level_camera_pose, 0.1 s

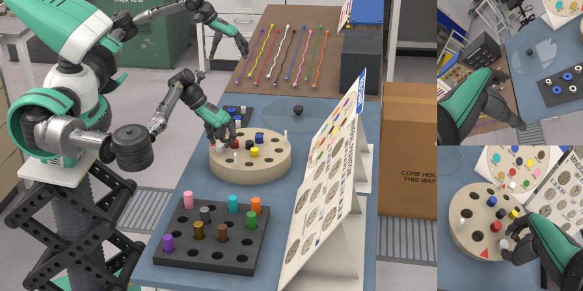R -44 958 1610, 0 100 0, 94 0 -34, 30, tips 15 24 124, 24 69 125, 6 69 125, -10 42 56, -22 42 51. L -10 858 2028, 0 100 0, -100 0 7, 96, tips 15 12 123, 21 -106 124, 4 -106 125, -13 -107 122, -28 -104 102. Base. Camera 1039, -3 52 86, 100 5 0
R489739653500600500594500466030t500500500i500500500m500500500r500500500l500500500 L497714757500600500400500507096t500500500i500500500m500500500r500500500l500500500 B500500500

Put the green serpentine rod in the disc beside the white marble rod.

R490729648500600500594501467031t500499500i500501500m500501500r500499504l501497505
